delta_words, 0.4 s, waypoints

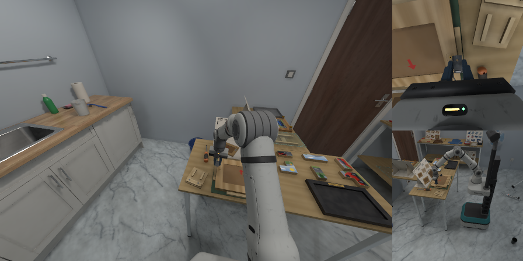R 138 646 591, 0 100 0, -97 0 25, 21. Base. Camera 1531, 0 55 83, 100 0 0

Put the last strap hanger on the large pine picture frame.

R right 24 away 5 ccw 2 close 6 B500500500
